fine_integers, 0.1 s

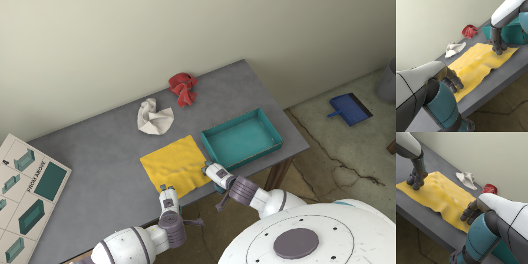R 546 -138 752, 17 1 -98, 98 4 17, 81, tips 21 8 153, 30 108 155, 5 109 154. L 547 56 752, 17 -4 -98, -96 23 -17, 80, tips 21 -8 153, 30 -108 155, 6 -108 154. Base. Camera 112 144 2007, 46 -24 -85, -51 -86 -4
54633,-13766,75160,20871,21784,1924,8052,2116,755,15298,2986,10796,15453,549,10897,15414,54741,5572,75185,-18757,23702,-2034,7991,2123,-781,15315,3004,-10810,15452,553,-10813,15440,0,0,0

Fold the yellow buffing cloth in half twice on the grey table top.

54529,-13756,75062,20888,21802,1895,8067,2119,711,15296,2982,10771,15452,556,10747,15426,54594,5680,75083,-18769,23716,-2017,8034,2130,-800,15314,3001,-10807,15451,554,-10872,15445,-2,-6,1
